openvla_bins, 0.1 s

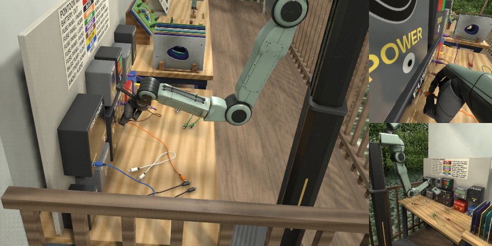R -258 -1 1533, -51 78 35, 4 -39 92, 0, tips 22 41 129, 26 67 131, 8 54 77, -14 51 68. Base. Camera 964, 6 -84 -54

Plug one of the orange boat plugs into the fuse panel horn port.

127 128 128 128 128 128 0 128 128 128 128 128 128 128 128 128 128 128 128 128 128 128
